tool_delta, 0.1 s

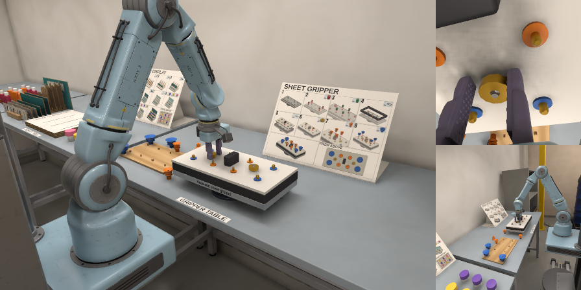R -39 413 966, 1 100 1, -66 1 -75, 33. Base. Camera 1370, -1 37 93, 100 4 0

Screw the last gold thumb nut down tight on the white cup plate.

R491501500500500500500 B500500500
